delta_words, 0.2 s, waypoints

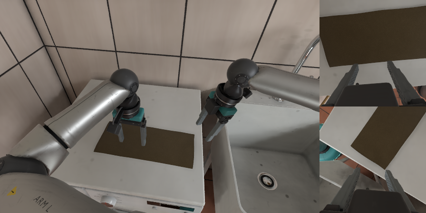R 153 448 365, -21 98 3, -33 -10 94, 55. L -84 475 340, -1 100 0, 98 1 -19, 64. Camera 553, 1 69 73, 100 -1 0

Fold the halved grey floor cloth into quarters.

R right 7 up 12 away 3 tipaway 2 ccw 8 tipleft 1 open 5 L right 23 up 1 near 15 tipaway 0 open 4
